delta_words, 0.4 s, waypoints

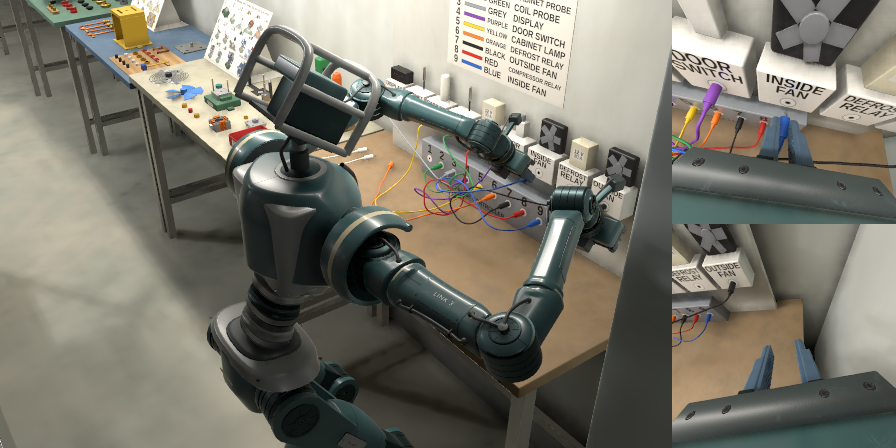R 486 776 1154, 51 71 49, 69 0 -72, 30. L 428 825 1527, 60 70 38, 54 0 -84, 12. Base. Camera 1021, -2 53 85, 100 4 0

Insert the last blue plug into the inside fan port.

R right 0 tipaway 0 L right 4 up 2 away 4 close 12 B500500500
